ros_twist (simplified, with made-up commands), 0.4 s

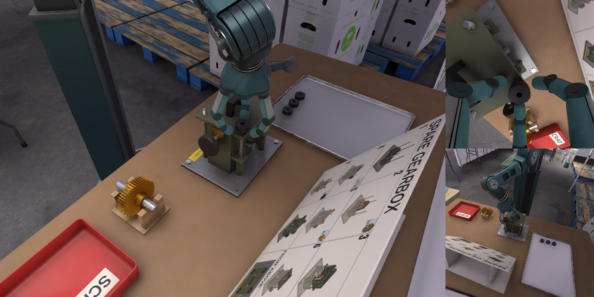R 256 -432 164, 0 0 -100, -34 -94 0, 42, tips 0 -30 152, 25 14 151, -25 15 152. Base. Camera 120 -893 571, 14 69 -70, 98 -19 1

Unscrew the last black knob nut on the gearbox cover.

twist: {linear: {x: 0.000, y: -0.002, z: 0.000}, angular: {x: 0.00, y: 0.00, z: -0.30}}
gripper: {position: 0.046}
thumb: {thumb_x: 0.000, thumb_y: 0.001, thumb_z: 0.002}
index: {index_x: 0.002, index_y: -0.001, index_z: 0.002}
middle: {middle_x: -0.001, middle_y: 0.000, middle_z: 0.002}
cmd_vel: {linear: {x: 0.000, y: 0.000}, angular: {z: 0.000}}
